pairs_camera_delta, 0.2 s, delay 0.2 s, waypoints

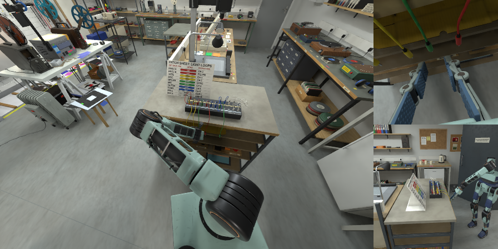R 92 89 1017, 14 11 98, 98 13 -16, 36. Base. Camera 1594, 0 -65 -76

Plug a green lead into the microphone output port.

position x=+1 y=-17 z=+19 grip=-11 | base forward=+0 left=+0 turn_left=+0.0
